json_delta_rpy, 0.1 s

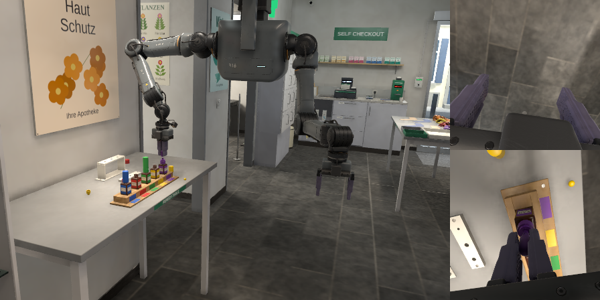R 164 -393 1018, 0 0 -100, 11 99 0, 14. L 465 420 1026, 0 0 -100, 0 -100 0, 94. Base. Camera 1745 386 1473, -93 -27 -24, -29 96 3

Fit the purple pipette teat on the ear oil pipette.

{"right": {"position": {"x": -0.2, "y": 0.4, "z": -1.8}, "grip": 0.00}}
